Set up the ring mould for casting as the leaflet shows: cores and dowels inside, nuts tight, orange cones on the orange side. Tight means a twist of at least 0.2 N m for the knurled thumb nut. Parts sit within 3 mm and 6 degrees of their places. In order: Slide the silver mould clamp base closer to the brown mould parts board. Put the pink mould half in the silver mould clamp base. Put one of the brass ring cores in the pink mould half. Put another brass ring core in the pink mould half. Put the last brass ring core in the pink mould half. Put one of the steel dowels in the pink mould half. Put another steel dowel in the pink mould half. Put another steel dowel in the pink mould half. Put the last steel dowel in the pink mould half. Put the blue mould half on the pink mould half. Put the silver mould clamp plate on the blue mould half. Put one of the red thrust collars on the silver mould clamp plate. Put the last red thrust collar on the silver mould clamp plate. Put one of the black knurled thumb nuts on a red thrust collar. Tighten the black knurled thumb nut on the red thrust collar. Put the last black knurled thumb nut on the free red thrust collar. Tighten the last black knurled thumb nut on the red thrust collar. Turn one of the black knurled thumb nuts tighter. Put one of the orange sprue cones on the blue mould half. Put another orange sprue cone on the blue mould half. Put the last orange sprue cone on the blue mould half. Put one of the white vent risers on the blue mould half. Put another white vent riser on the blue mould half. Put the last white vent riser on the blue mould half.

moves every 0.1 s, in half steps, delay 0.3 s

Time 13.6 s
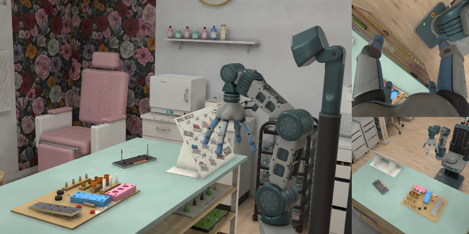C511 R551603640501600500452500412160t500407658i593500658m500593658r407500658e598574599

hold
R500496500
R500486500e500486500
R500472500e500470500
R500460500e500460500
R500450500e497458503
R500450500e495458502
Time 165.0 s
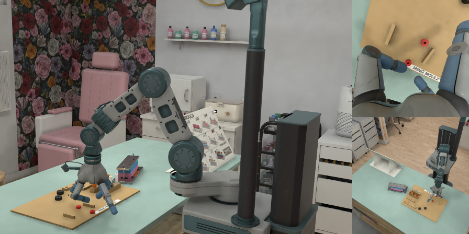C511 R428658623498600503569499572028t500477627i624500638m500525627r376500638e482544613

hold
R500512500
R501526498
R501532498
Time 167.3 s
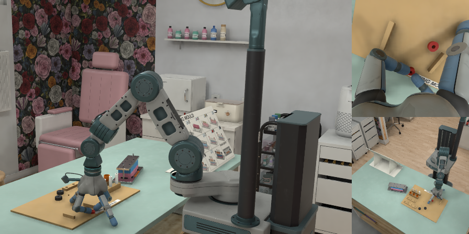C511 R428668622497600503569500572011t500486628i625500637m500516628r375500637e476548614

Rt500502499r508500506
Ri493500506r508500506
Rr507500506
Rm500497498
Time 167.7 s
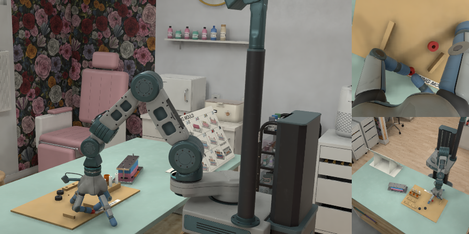C511 R428667622497600503569500573010t500486627i623500639m500515627r377500639e476548614

R500502500
R501490503
R501476503i493500505r508500506
R501458509i493500505r507500505
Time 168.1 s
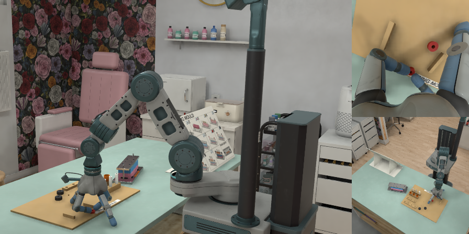C511 R428667623497600503569500573010t500486627i622500640m500515627r378500640e476547614

R504442518i493500505
R507434536i493500505r506500504
R511432554i493500505r507500504
R513438574498500499500i493500504
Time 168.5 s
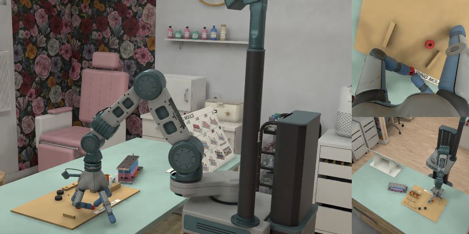C511 R428662623497600503569500573010t500486627i615500645m500515627r387500647e480545614

R516446588i494500503r505500503
R519458598499502497500i496500502r504500502
R520464602499504497500
R521472605
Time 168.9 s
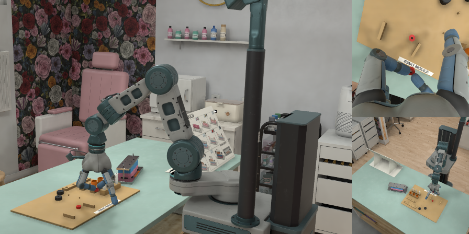C511 R431648634497600502569501573009t500486627i607500651m500515627r394500651e489541618

R523480607
R523488605501502498500
R522494603499504497500
R522500603
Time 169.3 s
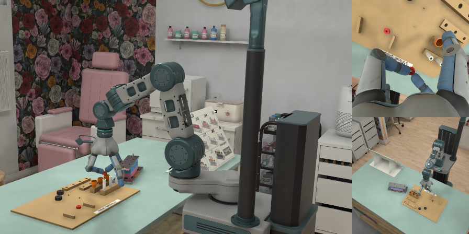C511 R435640655498600501570501572009t500486627i603500653m500515627r398500653e493540627

R521506605500504500500
R521510606
R519512604501502498500
R517516592
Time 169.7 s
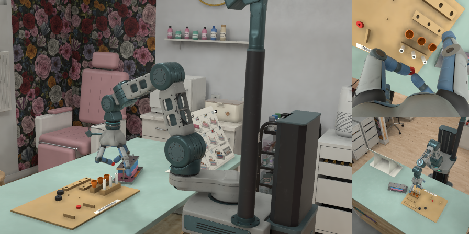C511 R440638677499600500571501570009t500486627i603500653m500515627r398500653e493541639

R515520579500502500500
R512522563
R509524548
R505522527
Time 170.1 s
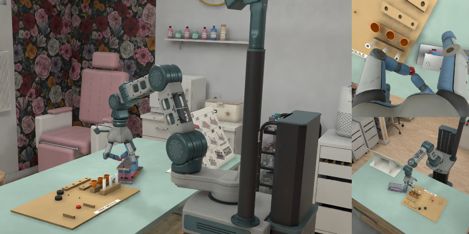C511 R444641699500600500572500569009t500486627i603500653m500515627r398500653e490545653

R502518513
R500510506
hold
hold
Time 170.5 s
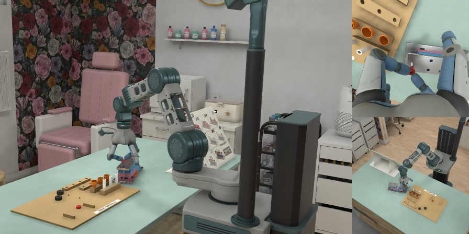C511 R447646710500600500573501569009t500486627i603500653m500515627r398500653e489548661

hold
R501502498
R501504498
R498506499
R498508499
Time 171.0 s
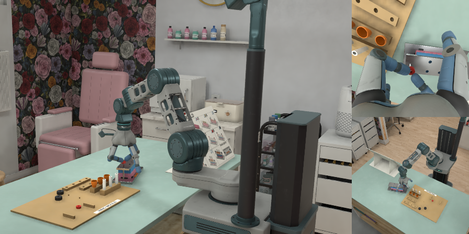C511 R447647710499600500573500569009t500486627i603500653m500515627r398500653e489549662

R498510499
R500510500
R502510501
R501510503
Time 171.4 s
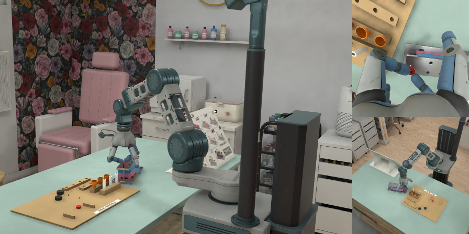C511 R446649710499600500573500569009t500486627i603500653m500515627r398500653e488549662

R499510502
R499510502
R500508500
hold
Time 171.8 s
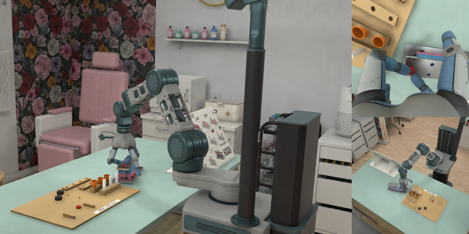C511 R446651710499600500573500569009t500486627i603500653m500515627r398500653e488550663

hold
Rm500498499
Rt500501500m500499500
Rt500499500m500501500
Rt500496500m500504500
Rt500494500m500506500
Rt500492500i510500494m500507500r489500494
Rt500494500i514500491r486500491
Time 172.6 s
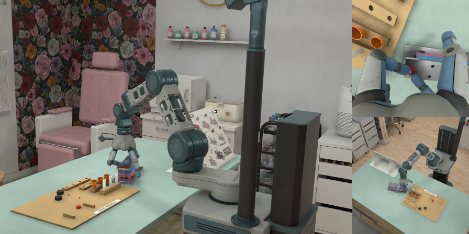C511 R446652710499600500573500569010t500486627i603500653m500515627r398500653e487550663

Ri514500490r486500490
R500498500i512500491r489500491
R498484495i508500493r491500493
R493470485500498500500i506500495
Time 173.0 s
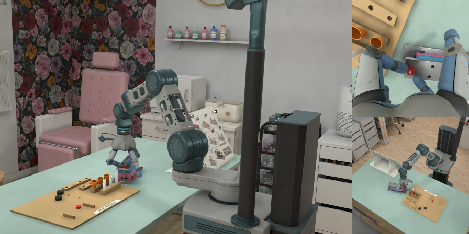C511 R446652710499600500573500569025t500478627i610500649m500522627r389500649e487550664

R483468463500494500500r497500497
R474476440500490500500
R468488421500484500500
R465494410500478500500
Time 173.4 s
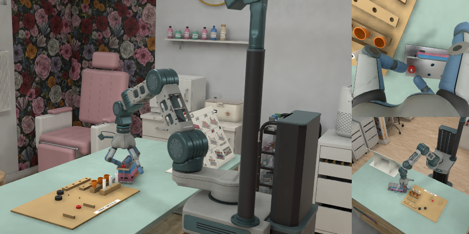C511 R446649709499600500572500569027t500477627i622500639m500523627r377500639e488549662

R465500405500472500500
R462504400499470497500
R458510399499468497500
R456512400500466500500
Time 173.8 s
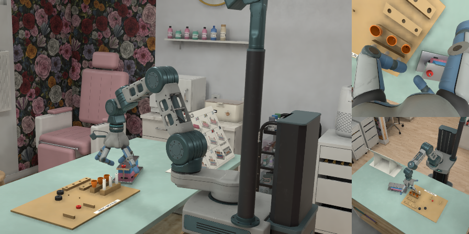C511 R439646694499600501564500577027t500477627i624500638m500523627r376500638e487546652

R458514401499466502500
R460516400500466500500
R460522402500468500500
R459524404498470499500
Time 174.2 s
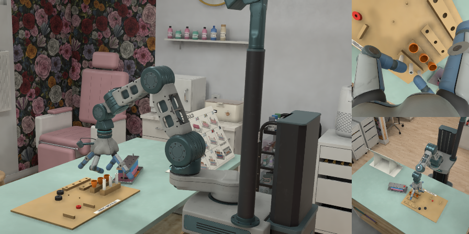C511 R430648673500600501544500590027t500477627i624500638m500523627r376500638e484545641

R462526409497474501500
R465526416499476502500
R471524431500482500500
R477522444500488500500
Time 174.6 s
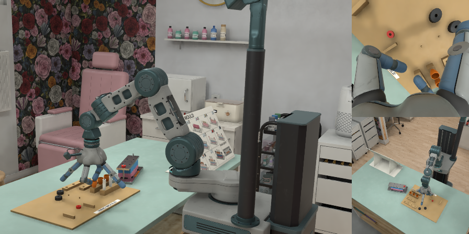C511 R423651654500600500524500597027t500477627i624500638m500523627r376500638e478547632

R484520461499492502500
R489518475499496502500
R496512488
hold
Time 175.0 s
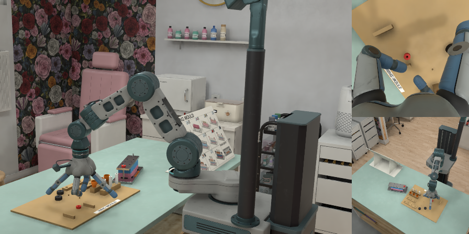C511 R415657636500600500508500600027t500477627i624500638m500523627r376500638e472550625

hold
hold
hold
R499514502
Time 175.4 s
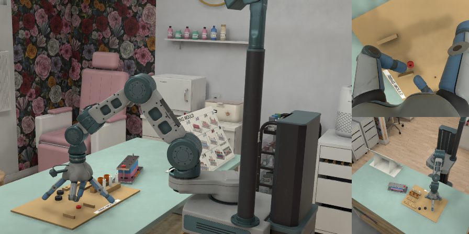C511 R414660633500600500506500600027t500477627i624500638m500523627r376500638e470551623

R501526503
R502534501
R500532500
R500526500
R498518499
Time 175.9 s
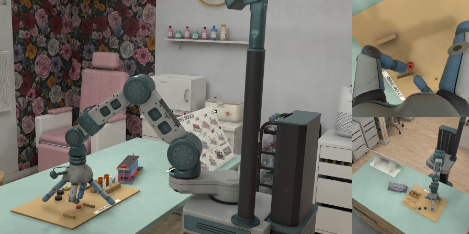C511 R414663633500600500506500600027t500477627i624500638m500523627r376500638e469552624

hold
R500508500
Ri497500503r499500499
Ri496500504r499500499
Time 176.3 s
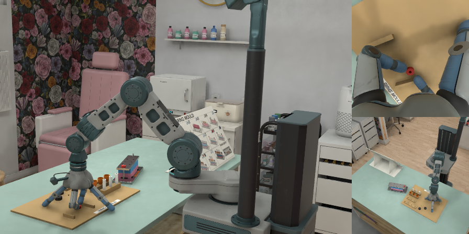C511 R414668633498600500506500600027t500477627i626500636m500523627r376500638e467554624

Rr499500499
Rt500505500i497500503m500495500r501500501
hold
Rt500505500i498500502
Rt500505500m500495500
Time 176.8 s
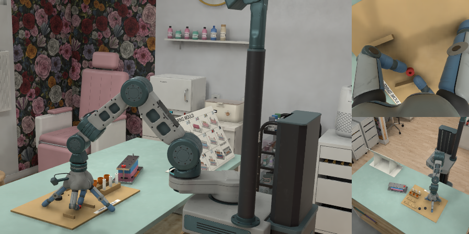C511 R413668633497600500506500600027t500477627i626500636m500523627r375500637e467554624

Rt500505500m500495500
Rt500505500m500495500
Rt500500499m500499499
Rt500501498i495500505m500498497r504500504
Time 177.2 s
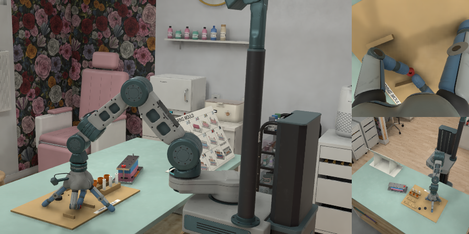C511 R413668633497600500506500600014t500484627i626500636m500517627r375500637e467554624

Ri493500507r507500506
Rt500502499m500497498r507500506
Ri493500507r507500506
hold
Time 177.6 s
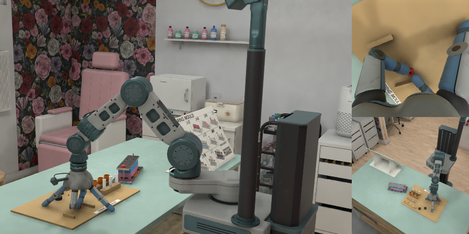C511 R413668633497600500506500600011t500485627i626500636m500516626r376500638e467554624

Rr507500506
R502506501i493500507
R502494501
R502476501
R504456508i492500506r507500505
R506440519i492500506r506500504
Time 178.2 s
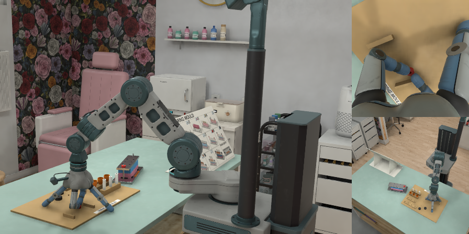C511 R413668633498600500506500600010t500486627i625500637m500515626r378500640e467554624

R512432540i493500505r506500504
R518430559i493500505r507500505
R525434576i493500505r507500504
R527440588501498498500i493500504
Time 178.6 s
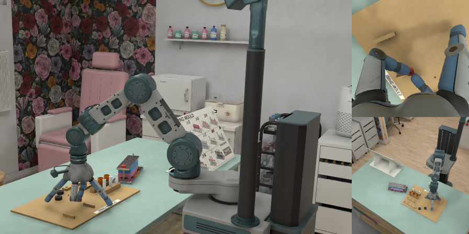C511 R414659635499600500506500600010t500486627i615500645m500515627r387500647e471550625

R529448594
R529456601r503500502
R530464603i497500502
R530468603500500500500
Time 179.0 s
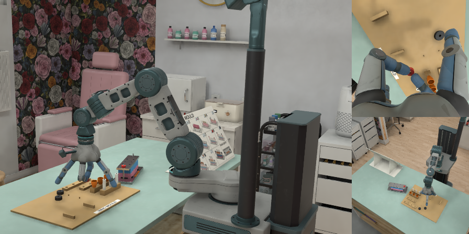C511 R419645650499600500505500600010t500486627i607500651m500515626r395500652e480545631

R532472604500498500500
R535476607
R535482607
R533486607
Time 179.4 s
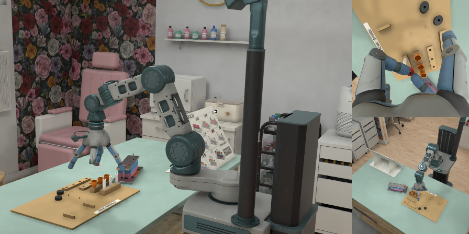C511 R425637671499600500505500600010t500486627i603500653m500515626r397500654e485544641

R531490606
R533492607500498500500
R535496607
R535502607
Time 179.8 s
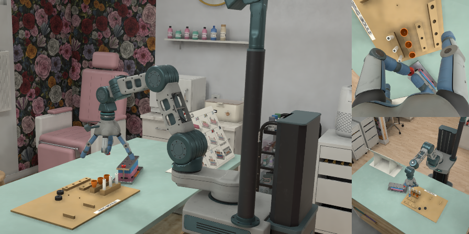C511 R433632694499600500504500600010t500486627i603500654m500515626r398500654e488545652

R535506609
R535510609
R536520605
R533528600
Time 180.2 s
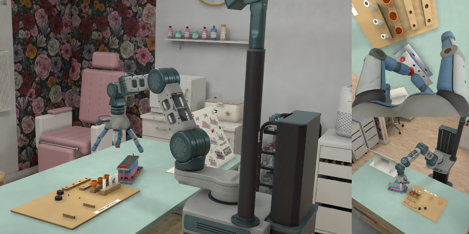C511 R439631714499600499503501600010t500486627i603500654m500515626r398500654e489549666

R531536589
R529542576502498501500
R522544554
R511540536
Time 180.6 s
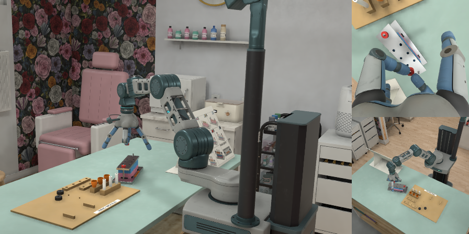C511 R448635739499600499503501600010t500486627i602500654m500515626r398500654e490558683

R504532518
R503524510
R501512503
hold
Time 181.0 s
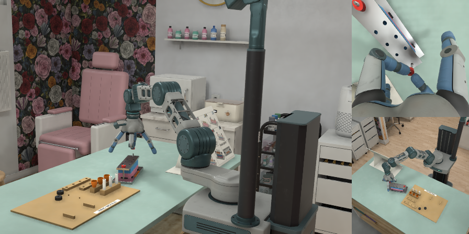C511 R453644752499600499502501600010t500486627i602500654m500515626r398500654e491565692

R498500499
R500500500
hold
R500500500
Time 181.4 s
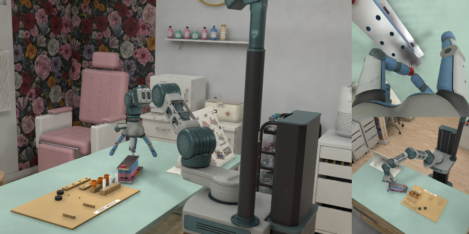C511 R453647753499600500502500600010t500486627i602500654m500515626r398500654e491567693

R497500501
R495502502
R497506503
R499510502
R500510500
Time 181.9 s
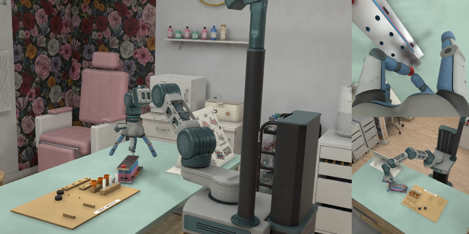C511 R452647753499600500502500600010t500486627i602500654m500515626r398500654e491567693

R500510500
R500510500
R500512500
R500512500
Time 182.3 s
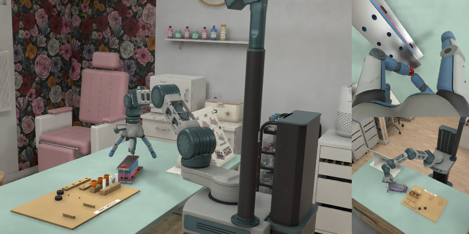C511 R452649753499600500502500600010t500486627i602500654m500515626r398500654e491568694

R499512502i501500499m500498499r499500499
R499510502t500502499
Ri500500499
Ri499500500r501500500
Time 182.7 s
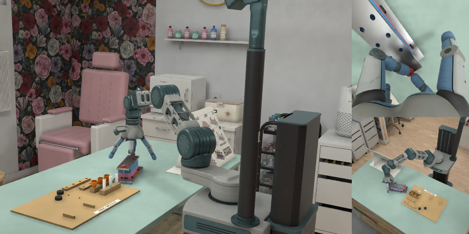C511 R452651753499600500502500600010t500486627i602500654m500515626r398500654e490569694

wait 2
Rt500501499m500499500
Rt500500499m500500499r499500500
Rt500498500m500502500
R500502500t500495500m500505500
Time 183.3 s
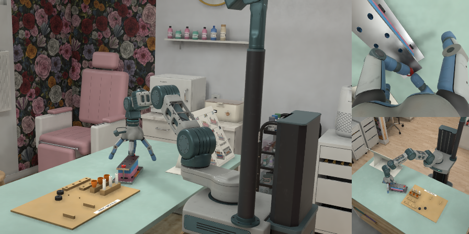C511 R452652753499600500502500600010t500486627i602500653m500514626r398500653e490569694

Rt500491501i506500497m500508501r494500496
Ri512500493m500507501r487500491
Ri514500491r486500490
Rt500499500i513500490r489500492
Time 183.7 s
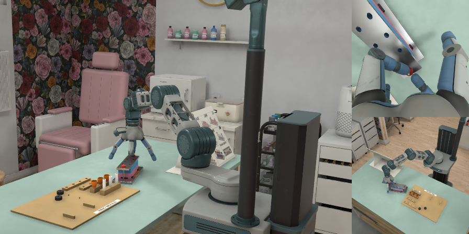C511 R452652753499600500502500600014t500483627i602500653m500516626r397500653e490569694

R500492500i511500492r493500495
R500480500i508500494r495500496
R501478498r495500496
Rr496500497
